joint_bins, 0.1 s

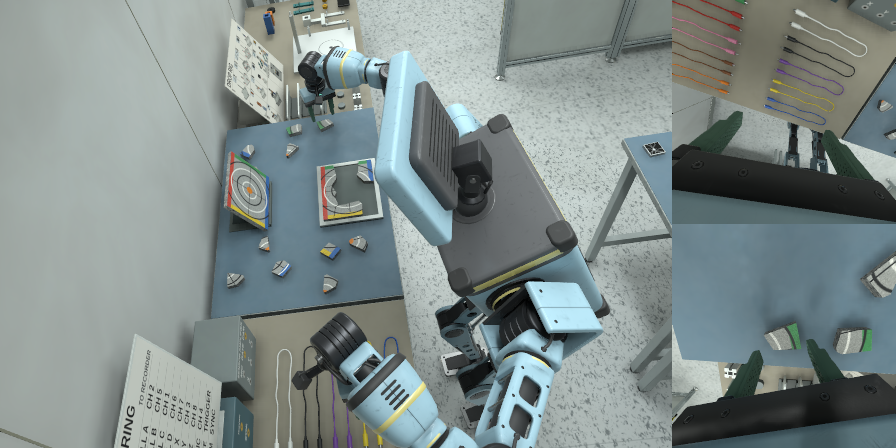R joints 81 86 -62 50 91 -85 -136, 337 -785 915, 0 0 -100, 98 18 0, 61. L joints 143 54 -88 109 116 -108 59, 418 271 1172, -1 0 -100, 0 -100 0, 110. Torso joints 432. Base. Camera 372 616 2158, 1 -59 -80, -97 19 -15

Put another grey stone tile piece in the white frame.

124 128 126 130 130 133 130 142 128 128 128 128 128 128 128 255 128 128 128 128
